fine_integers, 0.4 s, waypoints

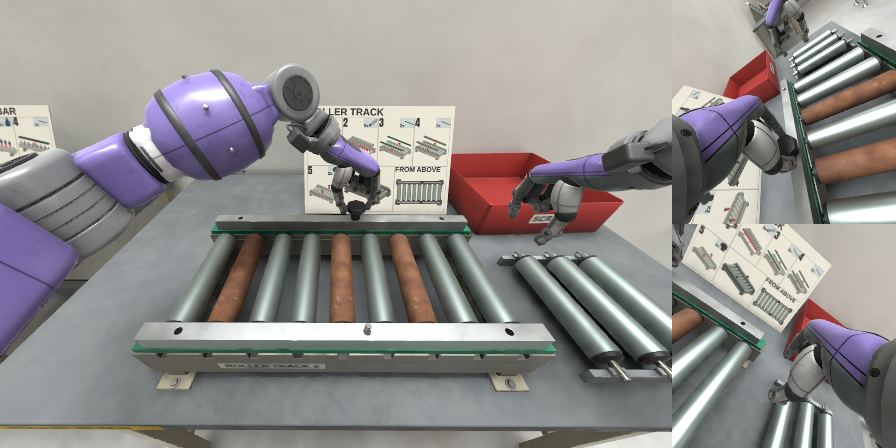R 500 -324 963, 0 0 -100, 100 1 0, 35, tips 15 12 124, 14 81 125, 6 44 74, -10 40 66. L 574 -40 948, 1 0 -100, -21 98 0, 21, tips 15 -23 124, 15 -72 125, 6 -45 63, -10 -43 56. Base. Head 0 39. Camera 203 0 1200, 78 0 -63, 0 -100 0
50011,-32434,96255,22089,22321,18,3539,1477,1196,12425,1440,8114,12541,637,4355,7449,-981,4014,6607,57408,-3966,94797,-3382,31160,-62,2076,1500,-2270,12413,1455,-7178,12538,633,-4513,6296,-983,-4279,5589,0,0,0,7,6784

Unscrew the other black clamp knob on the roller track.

50022,-32427,96256,22087,22314,5,3525,1485,1203,12427,1442,8200,12538,638,4342,7403,-988,4071,6577,57402,-4027,94806,-12663,28668,-86,579,1578,-3295,12241,1594,-5936,12287,635,-4435,6346,-979,-4201,5660,-5,1,2,7,6782
